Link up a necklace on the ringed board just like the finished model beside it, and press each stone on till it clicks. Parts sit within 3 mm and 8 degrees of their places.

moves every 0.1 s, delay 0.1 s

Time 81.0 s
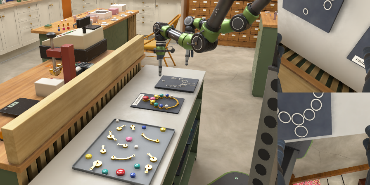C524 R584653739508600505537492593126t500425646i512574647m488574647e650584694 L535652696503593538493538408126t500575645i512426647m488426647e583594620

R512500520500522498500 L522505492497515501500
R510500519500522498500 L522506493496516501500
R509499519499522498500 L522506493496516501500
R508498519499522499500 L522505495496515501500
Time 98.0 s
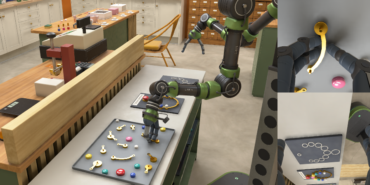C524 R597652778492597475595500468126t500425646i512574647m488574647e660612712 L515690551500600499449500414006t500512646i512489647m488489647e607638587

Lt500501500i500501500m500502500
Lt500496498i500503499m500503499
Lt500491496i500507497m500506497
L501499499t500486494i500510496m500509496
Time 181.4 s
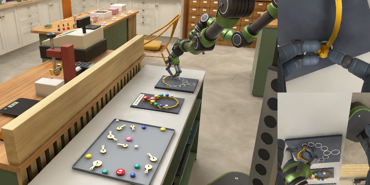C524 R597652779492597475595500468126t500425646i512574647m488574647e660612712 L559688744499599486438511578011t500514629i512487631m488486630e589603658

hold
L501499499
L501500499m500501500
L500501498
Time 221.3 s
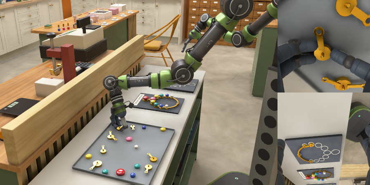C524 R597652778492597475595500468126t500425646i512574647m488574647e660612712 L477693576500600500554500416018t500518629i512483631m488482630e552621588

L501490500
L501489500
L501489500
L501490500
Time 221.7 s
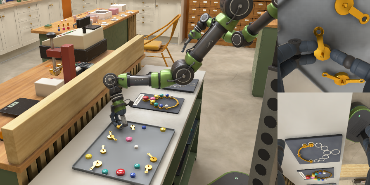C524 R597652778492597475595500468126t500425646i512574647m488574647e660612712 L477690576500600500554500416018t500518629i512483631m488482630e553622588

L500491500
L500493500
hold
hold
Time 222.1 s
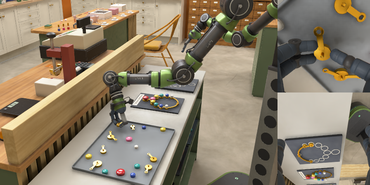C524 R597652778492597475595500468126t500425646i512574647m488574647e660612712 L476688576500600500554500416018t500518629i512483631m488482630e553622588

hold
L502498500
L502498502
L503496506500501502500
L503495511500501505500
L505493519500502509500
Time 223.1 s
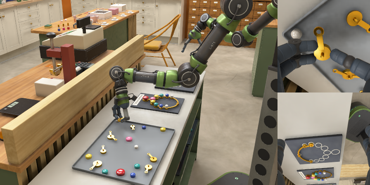C524 R597652778492597475595500468126t500425646i512574647m488574647e660612712 L479684589484599500551509414018t500518629i512483631m488482630e565628592

L514491544504499514500
L516494544505497513500
L516496544507496512500
L517498544508496511500
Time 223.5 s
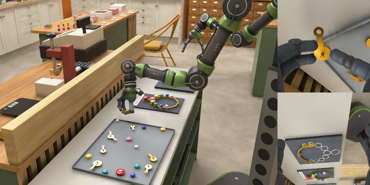C524 R597652778492597475595500468126t500425646i512574647m488574647e660612712 L483681605468595505550521416018t500518629i512483631m488482630e576633595

L517498544509496509500
L517498544509496507500
L518497544510496506500
L518497544510496505500
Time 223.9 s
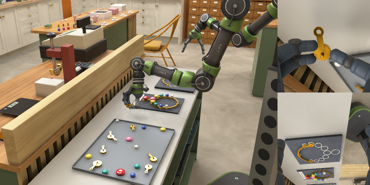C524 R597652778492597475595500468126t500425646i512574647m488574647e660612712 L488681621458590512551535422018t500518629i512483631m488482630e583635596

L518498545510496503500
L517498545510496502500
L517498545511496501500
L517498545511497500500
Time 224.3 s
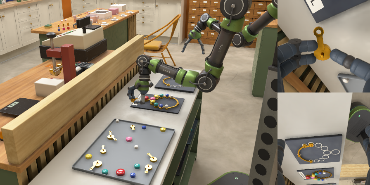C524 R597652778492597475595500468126t500425646i512574647m488574647e660612712 L494680635454587519554544428018t500518629i512483631m488482630e586635597

L517499545510497499500
L517498544510497498500
L518497543509497497500
L518496543509497496500
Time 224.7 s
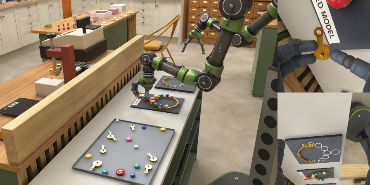C524 R597652779492597475595500468126t500425646i512574647m488574647e660612712 L499680651454584527557552436018t500518629i512483631m488482630e587635600

L517496543508497495500
L516497543508497494500
L517498543507496493500
L518498543507495493500
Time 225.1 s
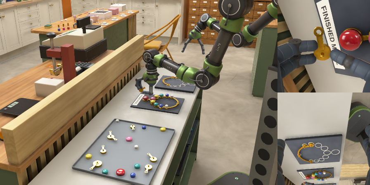C524 R597652779492597475595500468126t500425646i512574647m488574647e660612712 L505679666458584533563554444018t500518629i512483631m488482630e584634604

L521499542507494492500
L523498542507493490500
L526499540506491488500t500498500i500504498m500504499
L527500537506488487500
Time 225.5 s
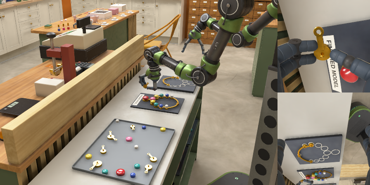C524 R597652779492597475595500468126t500425646i512574647m488574647e660612712 L513679683464586537574550455018t500518629i512483631m488482630e582632610

L529501534506486486500
L530501531505485486500
L531500528504484485500
L532499527502483485500
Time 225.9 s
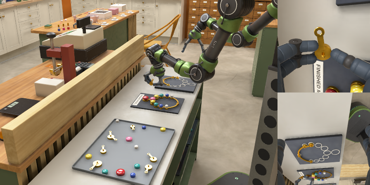C524 R597652779492597475595500468126t500425646i512574647m488574647e660612712 L522679693471589536586540469018t500519630i512484630m488483631e581630615

L532498527501483485500
L532499528500483486500
L531500527499482487500t500496498i500502499m500502499
L531500527498482488500
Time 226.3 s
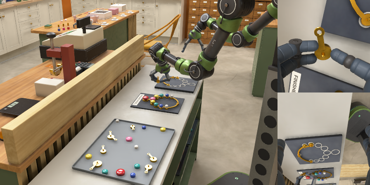C524 R597652779492597475595500468126t500425646i512574647m488574647e660612712 L533679703480593532596525489018t500519630i512484630m488483631e581628620

L532501526497482488500
L532501526497482488500
L531501527497481489500
L531501527496481490500
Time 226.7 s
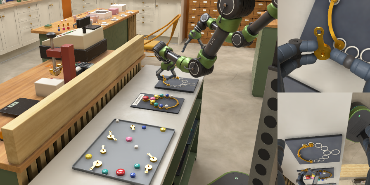C524 R597652779492597475595500468126t500425646i512574647m488574647e660612712 L546680714488596523599509513018t500518630i512484630m488482631e581626625

L531499528496481492500
L532499528495481492500
L533499528495480493500
L533500527495480494500
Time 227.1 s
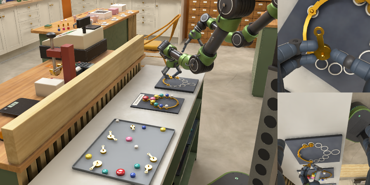C524 R597652779492597475595500468126t500425646i512574647m488574647e660612712 L555680723492598516595502533018t500518630i512484630m488482631e583623632

L533501526495480495500
L532502525496481496500
L531504525496482497500
L528508522496484498500
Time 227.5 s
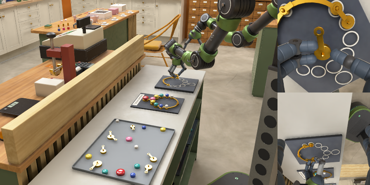C524 R597652779492597475595500468126t500425646i512574647m488574647e660612712 L566681732495600508584500554018t500518630i512484630m488482631e586620638

L523511519496487498500
L515513513497492499500
L507513508498496499500
L502510503498499499500
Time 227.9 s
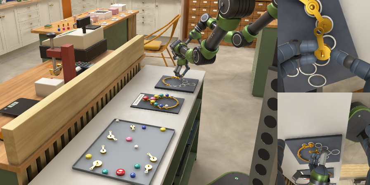C524 R597652779492597475595500468126t500425646i512574647m488574647e660612712 L574685739497600502575501566018t500518630i512484630m488482631e588617644

L500505501
L500501499499500500500
hold
hold
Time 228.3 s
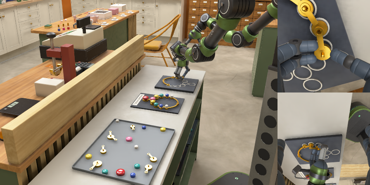C524 R597652779492597475595500468126t500425646i512574647m488574647e660612712 L574688739497600500575502566018t500518630i512484630m488482631e588615646

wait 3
L499499498
L499499497
hold
hold
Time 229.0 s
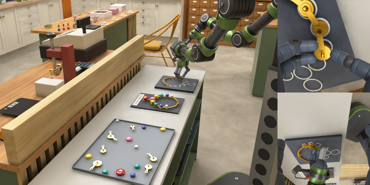C524 R597652779492597475595500468126t500425646i512574647m488574647e660612712 L574688739497600500575502566018t500518630i512484630m488482631e587615646

hold
hold
L501499499500501497500
L501499499500502494500
L501500499
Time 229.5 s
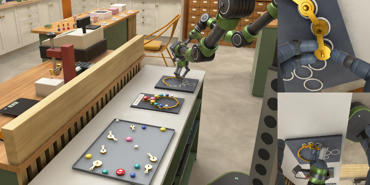C524 R597652779492597475595500468126t500425646i512574647m488574647e660612712 L574688739501600500576499565018t500518630i512484630m488482631e587614646

hold
L500501498
L500501498
L500502499
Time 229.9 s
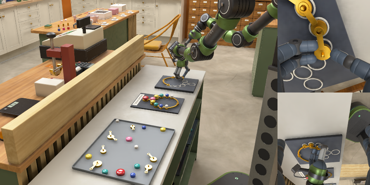C524 R597652779492597475595500468126t500425646i512574647m488574647e660612712 L574688739502600500576498565018t500518630i512484630m488482631e586614647

L500502499
L500502499
L500502499
hold
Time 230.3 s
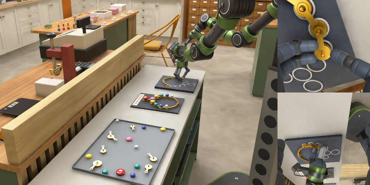C524 R597652779492597475595500468126t500425646i512574647m488574647e660612712 L574689739502600500576498565018t500518630i512484630m488482631e586613648

L501500498
hold
hold
L500499499
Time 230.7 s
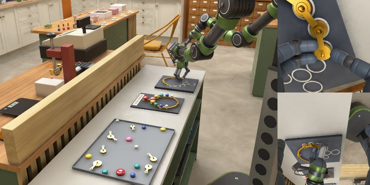C524 R597652779492597475595500468126t500425646i512574647m488574647e660612712 L574690739502600500576498565018t500518630i512484630m488482631e586613647

hold
hold
hold
L500499498
hold
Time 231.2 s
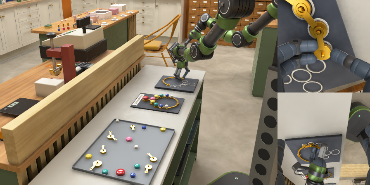C524 R597652779492597475595500468126t500425646i512574647m488574647e660612712 L574690739502600500576498565018t500518630i512484630m488482631e586613648

L500500498
hold
L500501499
hold
hold
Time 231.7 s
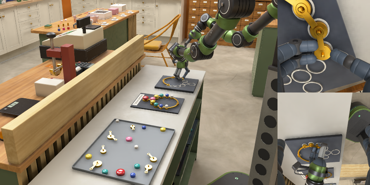C524 R597652779492597475595500468126t500425646i512574647m488574647e660612712 L574690739502600500576498565018t500518630i512484630m488482631e586613648

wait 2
Lt500498499i500501499m500502499
Lt500500499i500501500m500501500
Lt500502500i500498500m500498500
Lt500503500i500497500m500497500
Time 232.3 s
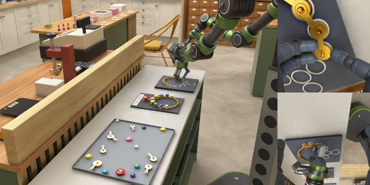C524 R597652779492597475595500468126t500425646i512574647m488574647e660612712 L574691739502600500576498565018t500519629i512484630m488482631e586613648

hold
hold
Lt500504500i500495500m500496500
Lm500496500
hold
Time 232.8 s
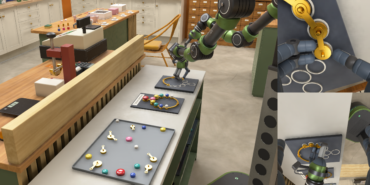C524 R597652779492597475595500468126t500425646i512574647m488574647e660612712 L574690739502600500576498565026t500522630i512479630m488479630e586613648

hold
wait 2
L500498498
L500495498
L500489498
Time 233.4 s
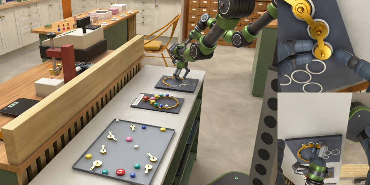C524 R597652779492597475595500468126t500425646i512574647m488574647e660612712 L574690739502600500576498565031t500525630i512477630m488476631e586613648

L499482497500499501500
L498474493500498502500
L495469486500495502500
L487473472500489501500
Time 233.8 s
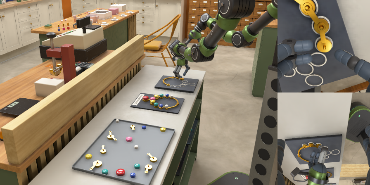C524 R597652779492597475595500468126t500425646i512574647m488574647e660612712 L573683738500600500575500566031t500525630i512477630m488476631e587617644

L479482458500483501500
L473493447500478500500
L471497442500476500500t500499500
L470499440500476500500m500501500
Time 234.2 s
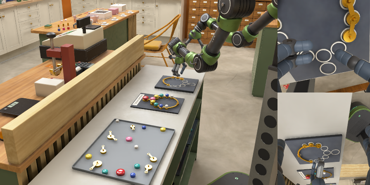C524 R597652779492597475595500468126t500425646i512574647m488574647e660612712 L564678719500600501554499584031t500524630i512477630m488476631e589627627

L471499440500476500500
L470499441499475500500i500501500
L468499443499475500500m500501500
L468499443499475500500
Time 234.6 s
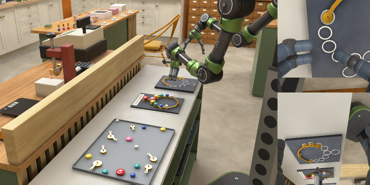C524 R597652779492597475595500468126t500425646i512574647m488574647e660612712 L553678699500600501527499596029t500524629i512477630m488477631e592634610

L469500441499476500500
L471501440500476500500m500501500
L472502440500476501500
L472501440499475501500
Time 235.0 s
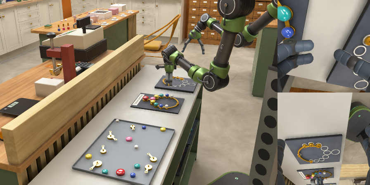C524 R597652779492597475595500468126t500425646i512574647m488574647e660612712 L543678679500600501499499600029t500524629i512478630m488478630e598637597

L471500440499475501500
L470499440499476500500
L469500441499476500500
L469500441499476500500
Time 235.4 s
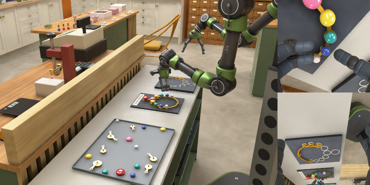C524 R597652779492597475595500468126t500425646i512574647m488574647e660612712 L534678661500600501473499596029t500524629i512478630m488478630e604638589

L469500441499475501500
L470499440499475501500
L471499439499476501500
L470500439499476500500
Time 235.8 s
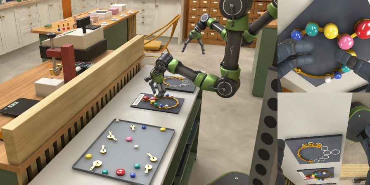C524 R597652779492597475595500468126t500425646i512574647m488574647e660612712 L523678640500600501446499584029t500524629i512478630m488478630e608638586

L469502440499476500500
L468502441499475500500
L468501441499475501500
L468500441499476501500
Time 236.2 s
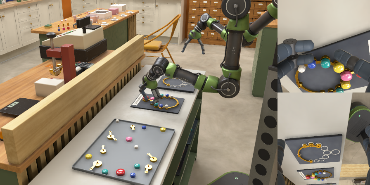C524 R597652779492597475595500468126t500425646i512574647m488574647e660612712 L512679620501600501423500564029t500524629i512478630m488478630e608638586

L468500442499476501500
L469499441499476500500
L469498441499475500500
L470499442499476500500
